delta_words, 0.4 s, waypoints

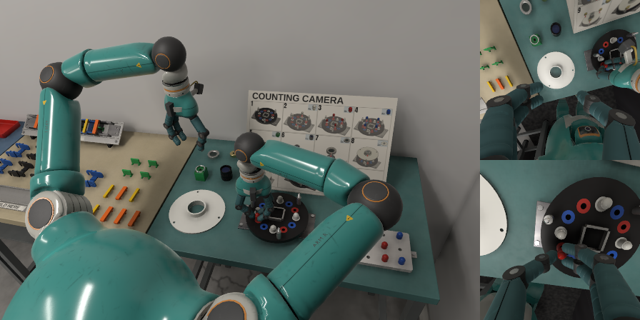R -23 730 620, 0 100 1, 100 0 -4, 5, tips 0 -12 144, 12 11 146, -12 10 146. L -178 528 702, 0 100 0, 82 0 -57, 52, tips 0 35 146, 12 -34 147, -12 -34 147. Base. Camera 789, -6 65 76, 100 9 0

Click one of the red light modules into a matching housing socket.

R right 1 down 6 away 2 close 5t500516492i500487495m500486494 L right 0 open 1t500500500i500500500m500500500
